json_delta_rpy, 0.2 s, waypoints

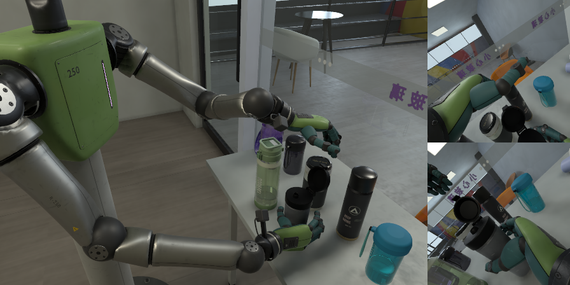R 646 57 95, 3 98 -18, 100 -3 0, 82, tips 15 -2 125, 21 95 126, 4 95 125, -12 96 122, -28 96 107. L 687 83 278, 40 0 -92, -86 -34 -37, 0, tips 111 -52 55, 21 -67 125, 4 -67 125, -13 -68 121, -27 -71 109. Camera 585 -610 716, -22 82 -52, 97 25 -2

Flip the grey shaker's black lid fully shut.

{"right": {"position": {"x": 0.2, "y": 0.0, "z": 0.8}, "rotation": {"roll": 0.3, "pitch": 0.2, "yaw": -0.9}, "grip": 0.56, "thumb": {"thumb_x": 0.1, "thumb_y": 14.1, "thumb_z": 0.0}, "index": {"index_x": 0.0, "index_y": -13.1, "index_z": 0.0}, "middle": {"middle_x": 0.0, "middle_y": -13.6, "middle_z": 0.0}, "ring": {"ring_x": 0.0, "ring_y": -14.9, "ring_z": 0.0}, "little": {"little_x": 0.9, "little_y": -12.9, "little_z": 2.5}}, "left": {"position": {"x": 16.9, "y": 14.6, "z": -60.0}, "rotation": {"roll": -0.3, "pitch": 0.2, "yaw": 0.3}, "grip": 0.01, "thumb": {"thumb_x": 0.0, "thumb_y": -0.5, "thumb_z": -0.9}, "index": {"index_x": 0.0, "index_y": 0.1, "index_z": -0.5}, "middle": {"middle_x": -0.2, "middle_y": -0.1, "middle_z": 0.4}, "ring": {"ring_x": 0.0, "ring_y": 1.6, "ring_z": 0.0}, "little": {"little_x": 4.0, "little_y": -0.3, "little_z": -0.3}}}
